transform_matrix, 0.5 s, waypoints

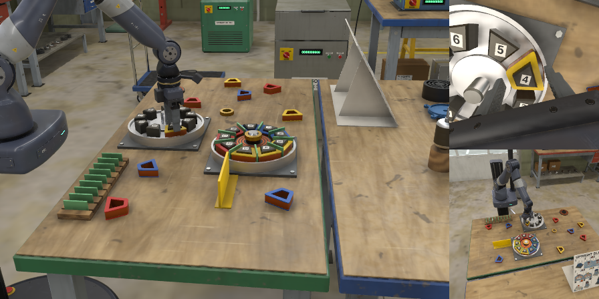R 470 214 67, 1 0 -100, 49 -87 0, 66. Base. Camera 804 -1153 641, -12 89 -43, 99 12 -3
matrix: 0.871 0.491 0.007 0.470 0.491 -0.871 0.001 0.214 0.006 0.003 -1.000 0.067; gripper: 0.066
base: 0.000 0.000 0.000

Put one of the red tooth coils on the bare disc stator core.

matrix: 0.710 0.704 0.006 0.458 0.704 -0.710 0.002 0.132 0.006 0.003 -1.000 0.093
base: 0.001 0.001 -0.001
